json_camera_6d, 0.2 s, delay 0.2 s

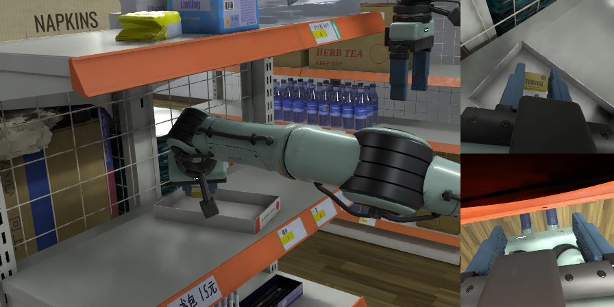R 334 -121 1019, 5 96 29, 61 -26 75, 94. L -56 60 1019, -1 39 92, 100 -6 3, 34. Camera 395, -5 -96 -29
{"right": {"position": [0.334, -0.121, 1.019], "rotation": [-0.788, -0.144, 0.599, 0.614, -0.256, 0.746], "gripper": 0.094}, "left": {"position": [-0.056, 0.060, 1.019], "rotation": [-0.071, -0.918, 0.390, 0.997, -0.062, 0.034], "gripper": 0.034}}

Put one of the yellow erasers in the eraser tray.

{"right": {"position": [0.333, -0.121, 1.019], "rotation": [-0.788, -0.144, 0.599, 0.614, -0.257, 0.746], "gripper": 0.094}, "left": {"position": [-0.057, 0.083, 1.016], "rotation": [-0.068, -0.915, 0.397, 0.998, -0.059, 0.036], "gripper": 0.000}}
